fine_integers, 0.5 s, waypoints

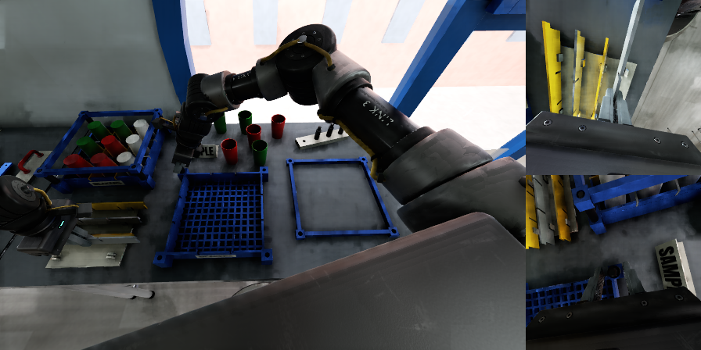R 590 123 941, 13 48 -87, 97 -26 0, 34. L 405 364 941, 0 0 -100, -96 27 0, 3. Base. Head -17 54. Camera 119 -21 1452, 56 -17 -81, -29 -96 0
59044,12285,94112,-21919,-16856,-5854,3444,40520,36356,94135,-19000,24953,-16,343,0,0,0,-2988,9487

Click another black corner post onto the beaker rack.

59369,7907,99201,-21916,-16853,-5842,3844,42454,22561,94633,-19000,24962,-9,0,2,-1,-1,-2993,9486
